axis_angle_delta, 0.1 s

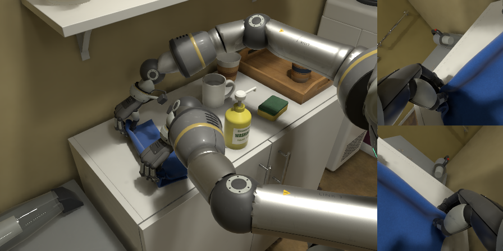R 816 -257 32, 0 0 -100, 83 55 0, 1, tips 13 35 102, 19 49 105, 4 47 104, -10 43 102, -23 44 92. L 712 -101 32, 0 0 -100, -83 -55 0, 4, tips 16 -35 102, 19 -52 106, 3 -51 105, -11 -45 103, -23 -46 92. Camera 557 488 696, 8 -76 -64, -100 -10 -1

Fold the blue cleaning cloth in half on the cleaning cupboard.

right position: 0.7 0.6 -0.6; rotation: -0.30 -0.93 0.21 0.1; gripper: 0.0; thumb: 0.2 1.7 -0.8; index: -0.1 -1.3 -0.5; middle: 0.0 -0.5 -0.2; ring: 0.0 0.0 0.0; little: 0.0 0.0 0.0
left position: 0.8 0.6 -0.7; rotation: -0.55 -0.80 0.23 0.1; gripper: 0.0; thumb: 0.0 -1.6 -0.7; index: -0.1 1.4 -0.5; middle: 0.0 0.6 -0.2; ring: 0.0 0.0 0.0
